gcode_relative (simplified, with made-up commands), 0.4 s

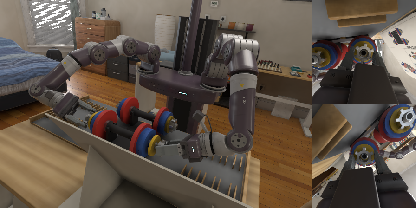R 538 -165 81, -18 94 -28, -84 0 54, 56. L 534 157 82, 13 -90 -42, 95 0 30, 52. Base. Camera 979 330 455, -81 -39 -43, -47 88 9

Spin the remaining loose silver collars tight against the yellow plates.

T1 G91 G1 X0.0 Y0.3 Z0.5 A-0.2 B-0.2 C0.0 S52.1
T2 G91 G1 X0.0 Y0.2 Z-0.6 A-0.1 B-0.1 C0.0 S67.3
